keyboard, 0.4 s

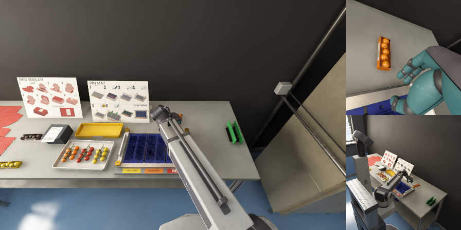R -3 721 610, 0 100 0, 67 0 75, 32, tips 15 24 122, 24 71 123, 6 71 123, -9 31 78, -19 32 70. Base. Head 1 46. Camera 832, 0 72 70, 100 0 0

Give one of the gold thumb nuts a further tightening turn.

> a32 q16
